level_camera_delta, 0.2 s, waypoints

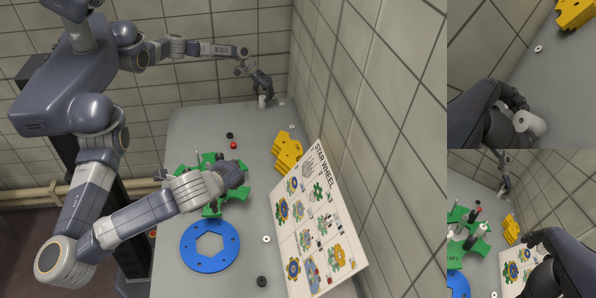R -47 658 537, 9 98 19, 41 -21 89, 96, tips 15 -12 123, 24 106 124, 6 106 126, -10 40 66, -21 39 60. L 119 920 1297, 0 100 0, -89 0 46, 29, tips 15 -22 124, 24 -66 126, 6 -68 126, -10 -40 66, -21 -39 59. Base. Camera 974, -5 69 72, 100 7 0

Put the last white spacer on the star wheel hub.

R500500500t500500500i500500500m500500500r500500500l500500500 L500500500500500500497t500498500i499502500m500501500l500500500 B500500500
